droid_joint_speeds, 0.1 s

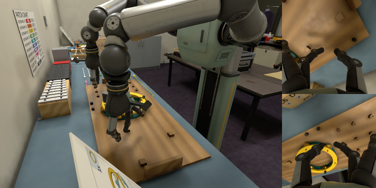R joints 116 8 -129 71 -66 35 -94, 636 -110 931, -1 -2 -100, -42 -91 2, 25, tips 0 -23 144, 23 102 129, 0 20 146, -23 101 131. L joints 111 28 -127 69 -72 28 -12, 642 282 904, -3 -2 -100, 79 62 -4, 26, tips 0 23 145, 23 -102 129, 0 -21 147, -23 -103 129. Torso joints 662. Base. Camera 769 685 1239, -39 -81 -43, -90 44 0

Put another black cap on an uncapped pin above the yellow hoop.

[-0.03, -0.24, -0.09, -0.40, 0.01, 0.18, -0.74, 0.80, 0.000, 0.000, 0.000, 0.000, 0.000, 0.000, 0.000, 0.000, 0.000, 0.000, 0.000, 0.000, -0.14, -0.30, -0.28, -1.03, -0.10, 0.49, -0.34, 0.79, 0.000, 0.000, 0.000, 0.000, 0.000, 0.000, 0.000, 0.000, 0.000, 0.000, 0.000, 0.000, -0.036, 0.000, 0.000, 0.00]
